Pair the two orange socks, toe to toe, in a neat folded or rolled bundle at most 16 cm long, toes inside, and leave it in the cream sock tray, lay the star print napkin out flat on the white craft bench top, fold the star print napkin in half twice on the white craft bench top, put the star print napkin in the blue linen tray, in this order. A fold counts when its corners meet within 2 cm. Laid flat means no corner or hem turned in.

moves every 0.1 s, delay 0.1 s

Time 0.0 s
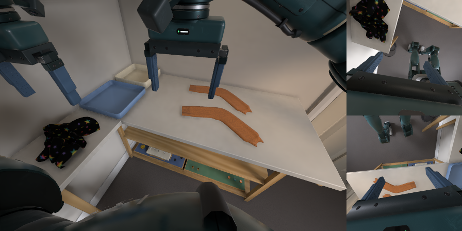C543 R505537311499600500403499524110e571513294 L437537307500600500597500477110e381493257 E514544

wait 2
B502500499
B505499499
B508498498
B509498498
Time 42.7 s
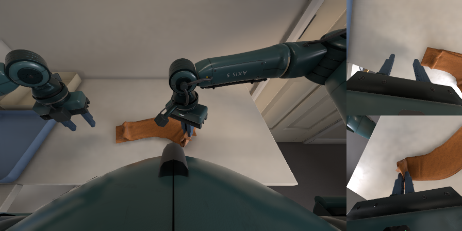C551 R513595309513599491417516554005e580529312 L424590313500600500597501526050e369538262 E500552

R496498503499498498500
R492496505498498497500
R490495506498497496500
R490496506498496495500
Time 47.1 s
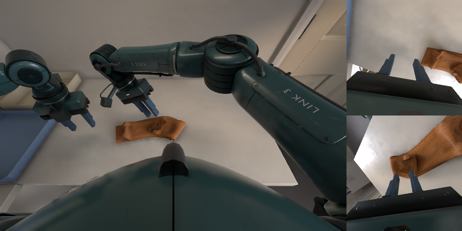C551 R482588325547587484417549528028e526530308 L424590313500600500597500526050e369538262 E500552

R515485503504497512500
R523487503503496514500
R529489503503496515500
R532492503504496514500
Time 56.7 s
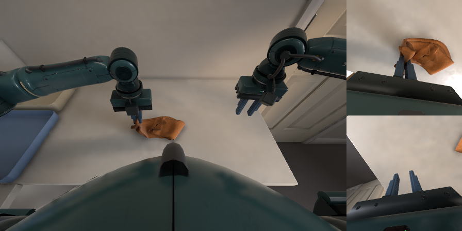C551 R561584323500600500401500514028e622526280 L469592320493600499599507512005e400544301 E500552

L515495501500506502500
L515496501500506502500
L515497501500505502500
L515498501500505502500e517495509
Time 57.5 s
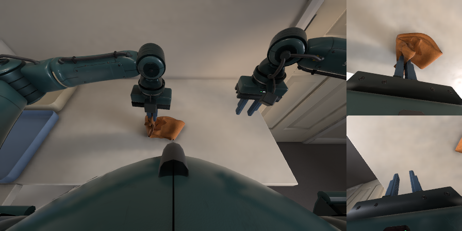C551 R561584323500600500401500514028e622526280 L482591322488599500599512497005e414541309 E500552

L513508501500504501500
L512508500500504501500
L511508501501504501500
L510509501501503500500
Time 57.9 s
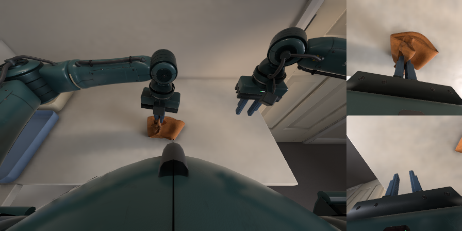C551 R561584323500600500401500514028e622526280 L488594322486599501599514491005e420543311 E500552

L510510501500502500500
L508510501500502500500
L505506501500502500500
hold
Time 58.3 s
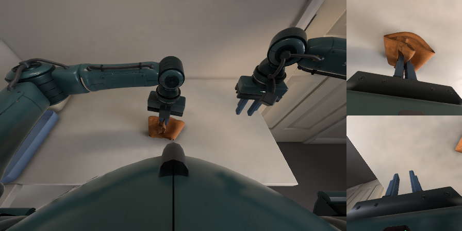C551 R561584323500600500401500514028e622526280 L491598322486599502598514488005e424545312 E500552

L500500500
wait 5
L502500499500502499500
L505501498500503499500
L506501498500504499500
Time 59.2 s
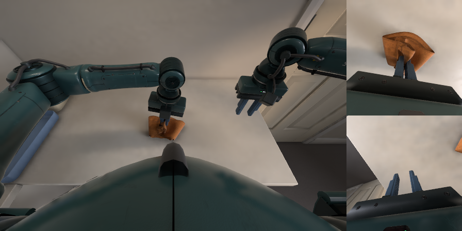C551 R561584323500600500401500514028e622526280 L492598322486599502598514487005e425545312 E500552

L506501497499505499500
L506501497499505499500
L507501497500504499500
L507501498500504499500
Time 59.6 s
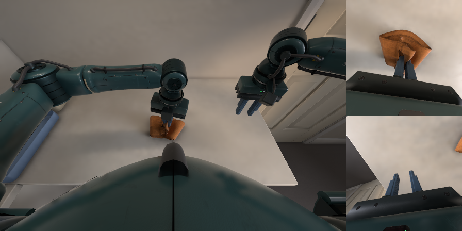C551 R561584323500600500401500514028e622526280 L494599321488599502597512481005e426546312 E500552

L505501498500504499500
hold
L501500499
hold
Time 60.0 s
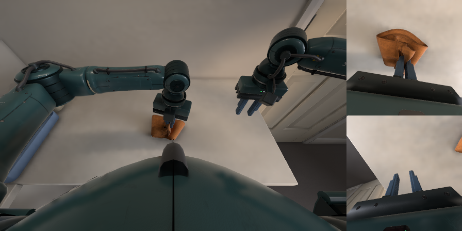C551 R561584323500600500401500514028e622526280 L496599320489599503596511476005e427546312 E500552

hold
hold
L500501502499500497500
L501501504498499494500
L501501505498498493500
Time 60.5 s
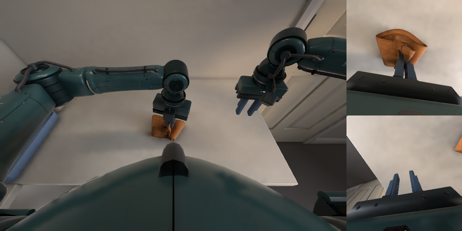C551 R561584323500600500401500514028e622526280 L497599321492600502597508476005e427546312 E500552

L501501504499498493500
hold
L500500501500499498500
hold
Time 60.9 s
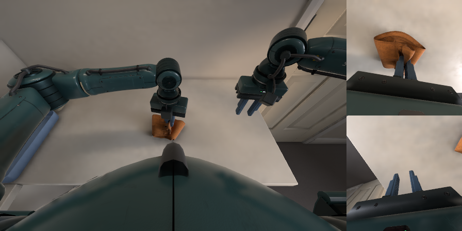C551 R561584323500600500401500514028e622526280 L497599322499600500598501479005e423548311 E500552

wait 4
L500500499
hold
hold
hold
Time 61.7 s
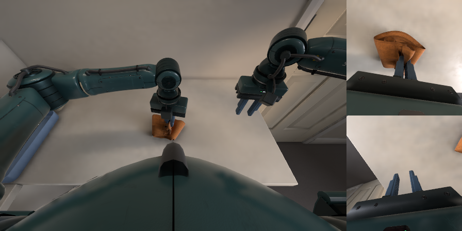C551 R561584323500600500401500514028e622526280 L497599322500600500598500479005e423548311 E500552

L503500500499500497521
L505500499498500495500
L506500499498500493500
L506499499499500493500
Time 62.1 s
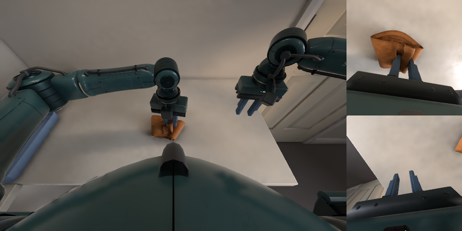C551 R561584323500600500401500514028e622526280 L498599322505600499598495480025e422549310 E500552

hold
hold
hold
hold
L505500498499500498500
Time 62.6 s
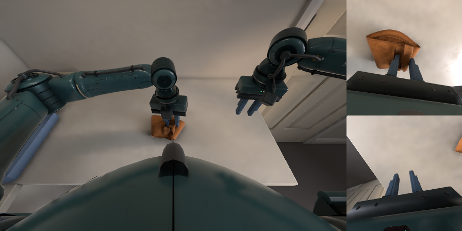C551 R561584323500600500401500514028e622526280 L500599322510600498597490480026e420550310 E500552

L511500497499500496500e503500501
L514500496499500496500
L515500497499500496500
L515499497
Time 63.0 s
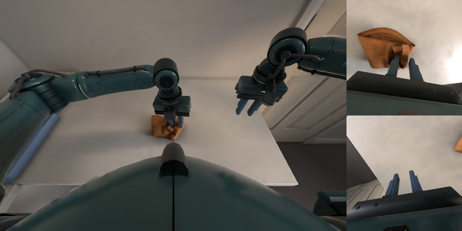C551 R561584323500600500401500514028e622526280 L504599320514599497597485480026e422550310 E500552

L515499497500500498500
L515499497
L515499497
L514499497
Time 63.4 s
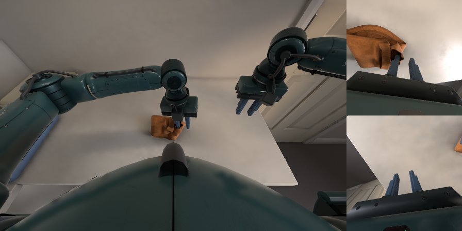C551 R561584323500600500401500514028e622526280 L510599319517598496596483480026e426551311 E500552

L512498497500501501500
L509497498500500502500
L508495499501500502500
L506492499501500503500
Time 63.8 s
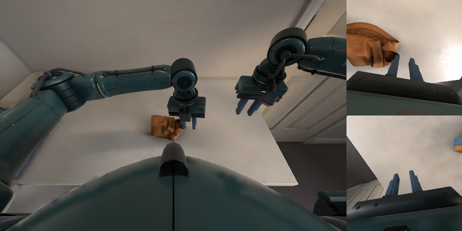C551 R561584323500600500401500514028e622526280 L515598318515599496597485480026e432551312 E500552

L505488499501500503500
L505485499501500503500
L504485499
L503484499500500502500
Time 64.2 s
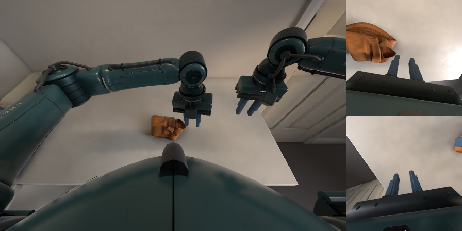C551 R561584323500600500401500514028e622526280 L518592317511599498597489479026e437548313 E500552

L501485500500500503500
L501491500
hold
hold
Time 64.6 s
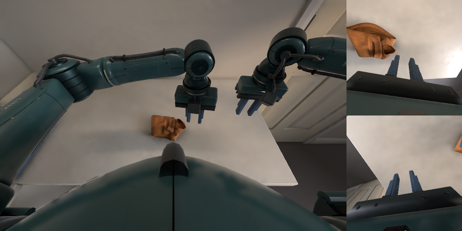C551 R561584323500600500401500514028e622526280 L518587317508600498597492479026e439544314 E500552

L488495501500498496524
L476490503499497493500
L469489504499496491500
L470491503498496490500e456503490
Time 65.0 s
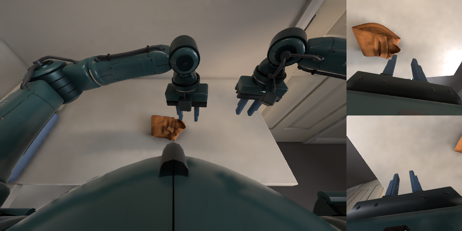C551 R561584323500600500401500514028e622526280 L512585318515599498597485482044e432545313 E500552

L470494503498495490500
L470496504498495490500
L470498504498495489500
L471500504499495488500
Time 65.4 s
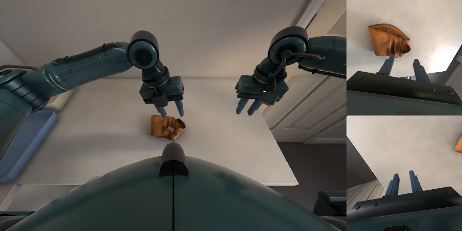C551 R561583323500600500401500514028e622526280 L499582320530595497595470490050e413547308 E500552

L470503504499494487500
L470506505499494485500
L472509505500494485500
L475511505500494485500
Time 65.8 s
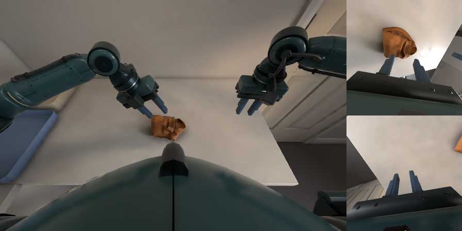C551 R561583323500600500401500514028e622526280 L486584322549587499587451498050e394552295 E500552

L480513505500495486500
L484516505500496487500
L488521504500497489500
L491525504500497491500
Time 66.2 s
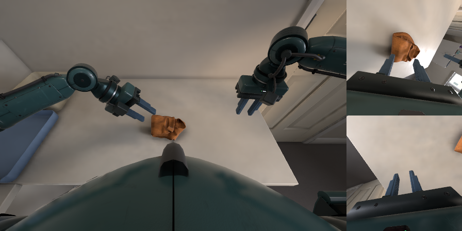C551 R561583323500600500401500514028e622526280 L478590324566575503575434504050e382557279 E500552

L495517503500498495500
hold
hold
hold
L505505499
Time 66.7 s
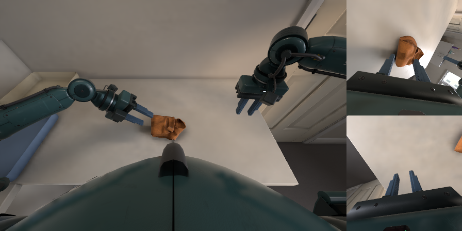C551 R561583323500600500401500514028e622526280 L476595325570571505571430505050e380559274 E500552

L509509499
L510511500
L509511500e505503505
L509511500
